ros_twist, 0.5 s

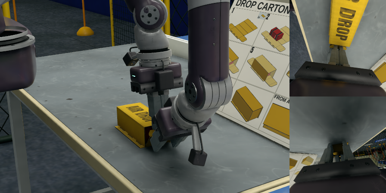R 378 -175 23, 3 72 -69, -100 5 0, 32. L 378 -157 55, -1 -13 -99, 100 -5 0, 5. Base. Camera -74 -965 416, 44 84 -31, 88 -47 -3

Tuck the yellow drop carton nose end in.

right_twist: {linear: {x: 0.000, y: 0.007, z: 0.006}, angular: {x: 0.02, y: 0.01, z: -0.02}}
right_gripper: {position: 0.032}
left_twist: {linear: {x: 0.001, y: 0.000, z: 0.000}, angular: {x: -0.01, y: 0.00, z: 0.00}}
left_gripper: {position: 0.007}
cmd_vel: {linear: {x: 0.000, y: 0.000}, angular: {z: 0.000}}
